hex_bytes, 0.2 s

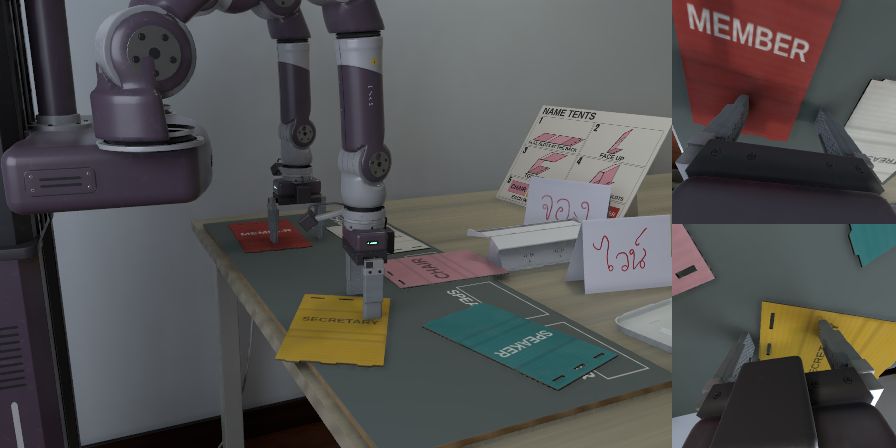R 45 376 903, 0 100 -1, 22 -1 -98, 94. L -85 376 1266, -1 100 -1, 92 2 39, 94. Base. Camera 400, 0 27 96, 100 0 0

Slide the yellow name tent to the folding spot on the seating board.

8067FA802800800800000800800800800800800000800800800
